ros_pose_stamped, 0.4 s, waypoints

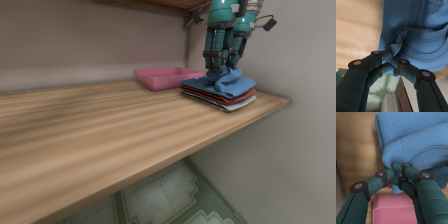R 653 -215 906, -3 11 -99, -65 75 10, 0, tips 0 -5 146, 12 7 149, -12 0 145. L 531 -122 915, 9 -10 -99, 67 -73 13, 0, tips 0 6 147, 12 -7 148, -12 -5 147. Base. Head 2 28. Camera 189 3 953, 88 3 -47, 3 -100 0
right_pose: {position: {x: 0.6529, y: -0.2153, z: 0.9064}, orientation: {x: -0.350, y: 0.935, z: 0.058, w: 0.005}}
right_gripper: {position: 0.0000}
right_thumb: {thumb_x: 0.0000, thumb_y: -0.0045, thumb_z: 0.1463}
right_index: {index_x: 0.0115, index_y: 0.0070, index_z: 0.1486}
right_middle: {middle_x: -0.0115, middle_y: -0.0002, middle_z: 0.1448}
left_pose: {position: {x: 0.5314, y: -0.1224, z: 0.9148}, orientation: {x: 0.930, y: 0.362, z: 0.024, w: 0.060}}
left_gripper: {position: 0.0000}
left_thumb: {thumb_x: 0.0000, thumb_y: 0.0062, thumb_z: 0.1468}
left_index: {index_x: 0.0115, index_y: -0.0068, index_z: 0.1480}
left_middle: {middle_x: -0.0115, middle_y: -0.0055, middle_z: 0.1469}
base: {forward: 0.0000, left: 0.0000, turn_left: 0.000}
head: {pan: 0.034, tilt: 0.489}

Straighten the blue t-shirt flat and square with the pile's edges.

right_pose: {position: {x: 0.6573, y: -0.2131, z: 0.9087}, orientation: {x: -0.350, y: 0.934, z: 0.066, w: 0.018}}
right_thumb: {thumb_x: 0.0000, thumb_y: 0.0148, thumb_z: 0.1355}
right_index: {index_x: 0.0115, index_y: -0.0127, index_z: 0.1394}
right_middle: {middle_x: -0.0115, middle_y: -0.0089, middle_z: 0.1402}
left_pose: {position: {x: 0.5384, y: -0.1151, z: 0.9148}, orientation: {x: 0.930, y: 0.362, z: 0.025, w: 0.056}}
left_thumb: {thumb_x: 0.0000, thumb_y: -0.0146, thumb_z: 0.1347}
left_index: {index_x: 0.0115, index_y: 0.0104, index_z: 0.1391}
left_middle: {middle_x: -0.0115, middle_y: 0.0091, middle_z: 0.1395}
head: {pan: 0.033, tilt: 0.489}
